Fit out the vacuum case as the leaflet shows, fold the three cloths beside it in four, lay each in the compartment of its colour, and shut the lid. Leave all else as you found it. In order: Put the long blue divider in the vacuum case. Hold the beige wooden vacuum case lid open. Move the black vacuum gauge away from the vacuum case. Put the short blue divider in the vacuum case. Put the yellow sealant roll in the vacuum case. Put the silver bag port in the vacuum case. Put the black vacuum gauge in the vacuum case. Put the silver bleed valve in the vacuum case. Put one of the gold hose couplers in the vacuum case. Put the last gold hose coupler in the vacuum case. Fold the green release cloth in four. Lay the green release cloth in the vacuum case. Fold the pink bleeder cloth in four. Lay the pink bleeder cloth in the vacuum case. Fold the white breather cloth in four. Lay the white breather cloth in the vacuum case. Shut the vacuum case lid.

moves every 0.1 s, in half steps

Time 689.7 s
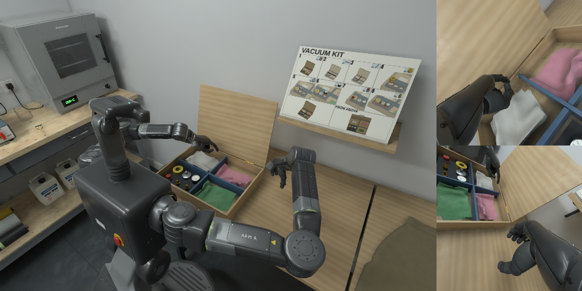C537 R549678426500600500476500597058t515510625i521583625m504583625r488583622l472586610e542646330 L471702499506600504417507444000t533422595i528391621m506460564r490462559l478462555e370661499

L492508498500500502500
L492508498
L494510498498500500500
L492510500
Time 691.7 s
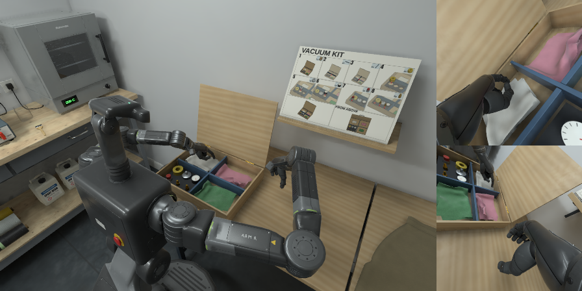C537 R549678426500600500476500597058t515510625i521583625m504583625r488583622l472586610e542646330 L466713498503600503417504444000t533422595i528391621m506460564r490462559l478462555e365666498

L492508498
L494508498
L494506500
L496502500
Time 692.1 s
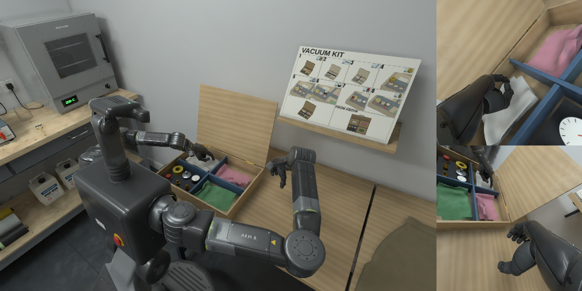C537 R549678426500600500476500597058t515510625i521583625m504583625r488583622l472586610e542646330 L465715498503600503417504444000t533422595i528391621m506460564r490462559l478462555e364667497

hold
hold
L498514500
L498530500
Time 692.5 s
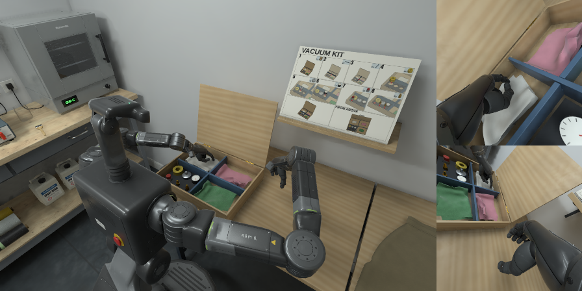C537 R549678426500600500476500597058t515510625i521583625m504583625r488583622l472586610e542646330 L465717498503600503417504444000t533422595i528391621m506460564r490462559l478462555e364668497

L496524498
hold
L498498500500500500500
hold
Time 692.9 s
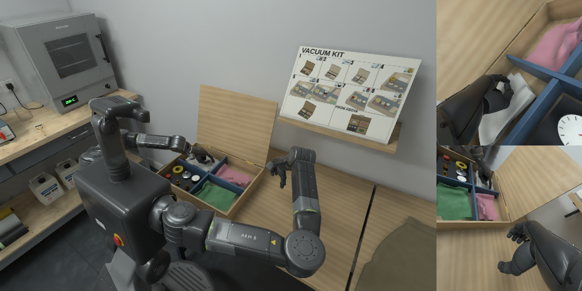C537 R549678426500600500476500597058t515510625i521583625m504583625r488583622l472586610e542646330 L465720498503600502417504444000t533422595i528391621m506460564r490462559l478462555e364669497

hold
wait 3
L498500498
hold
L498502500
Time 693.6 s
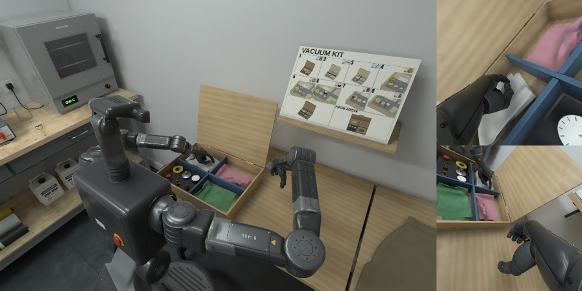C537 R549678426500600500476500597058t515510625i521583625m504583625r488583622l472586610e542646330 L465720498503600502417503444000t533422595i528391621m506460564r490462559l478462555e364669497

hold
L498502500
hold
L498500498
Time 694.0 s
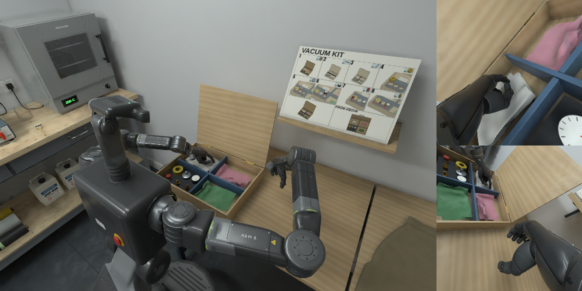C537 R549678427500600500476500597058t515510625i521583625m504583625r488583622l472586610e542646330 L465720498502600502417503444000t533422595i528391621m506460564r490462559l478462555e364670497

hold
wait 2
L496498502
L492500504
L490500508498500500500
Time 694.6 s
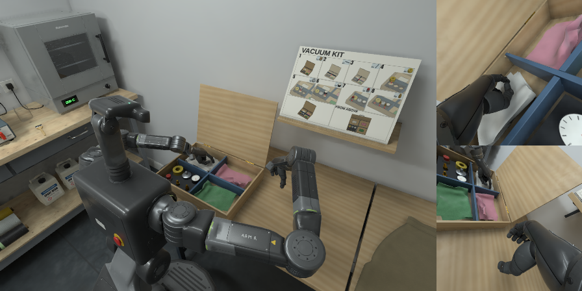C537 R549678426500600500476500597058t515510625i521583625m504583625r488583622l472586610e542646330 L464721499502600502417503444000t533422595i528391621m506460564r490462559l478462555e364670497

L490500508
L490500510
L488502508
L488502508
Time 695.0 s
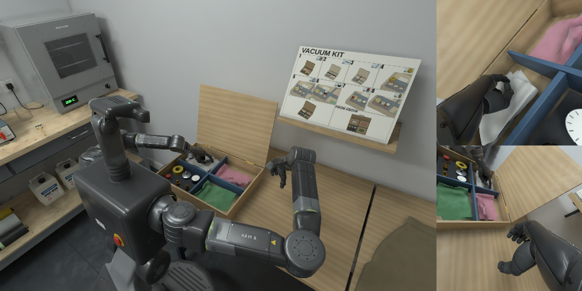C537 R549678426500600500476500597058t515510625i521583625m504583625r488583622l472586610e542646330 L463721501503600502417503444000t533422595i529389621m506460564r490462559l478462555e362669496

L488500508
L492500506
L494500504
hold
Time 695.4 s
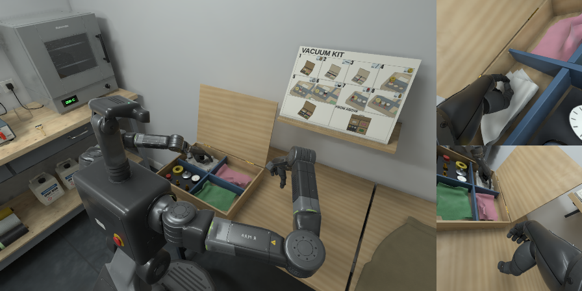C537 R549678426500600500476500597058t515510625i521583625m504583625r488583622l472586610e542646330 L462721502503600502417503444000t533422595i529389621m506460564r490462559l478462555e361669496

hold
Li499502501
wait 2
L498490500500500502500
L498480498
L500472498502498502500i499502501
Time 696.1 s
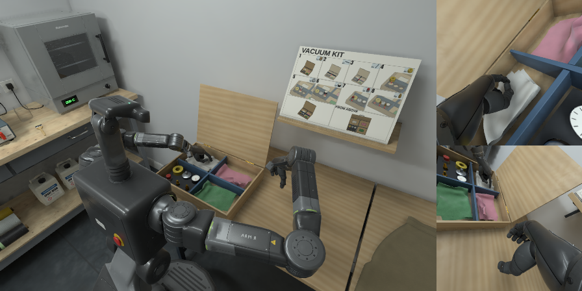C537 R549678427500600500476500597058t515510625i521583625m504583625r488583622l472586610e542646330 L462719502502600502417503444000t533422595i529391622m506460564r490462559l478462555e361668497

L500470498i500499500
L508472490i500499500
L518474480
L524476476
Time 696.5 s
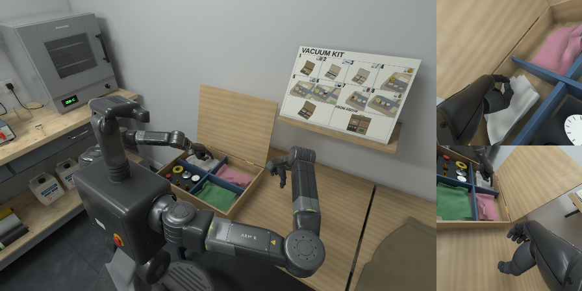C537 R549678427500600500476500597058t515510625i521583625m504583625r488583622l472586610e542646330 L464714499501600502417503444000t533422595i529390622m506460564r490462559l478462555e364667497

L522474476
L522474476
L520476476
L512484484
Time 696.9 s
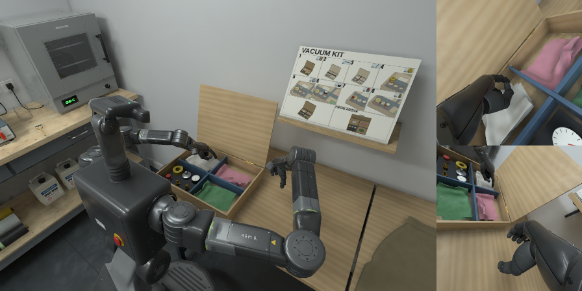C537 R549678426500600500476500597058t515510625i521583625m504583625r488583622l472586610e542646330 L469709494501600503417503444000t533422595i529390622m506460564r490462559l478462555e370666498

L504492494
hold
hold
hold
L498502498
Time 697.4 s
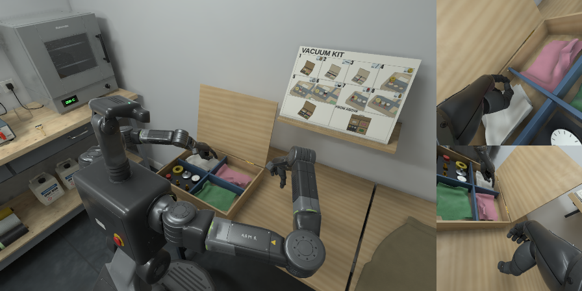C537 R549678426500600500476500597058t515510625i521583625m504583625r488583622l472586610e542646330 L469709494501600503417503444000t533422595i529390622m506460564r490462559l478462555e371666498

L498508496
L498510494
L498510494
L498510494
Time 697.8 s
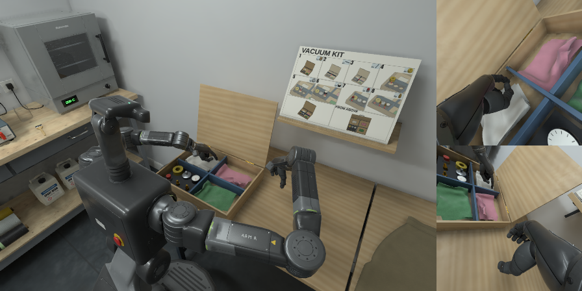C537 R549678426500600500476500597058t515510625i521583625m504583625r488583622l472586610e542646330 L470711493501600503417502444000t533422595i529390622m506460564r490462559l478462555e371667498

L500510496
L500508496
L498508496
L498508494e502498500
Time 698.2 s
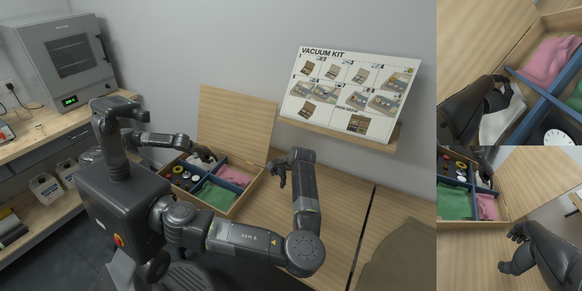C537 R549678426500600500476500597058t515510625i521583625m504583625r488583622l472586610e542646330 L470713492501600503417502444000t533422595i529390622m506460564r490462559l478462555e371669497

L498508494
L500508494
L498510494
L498510496
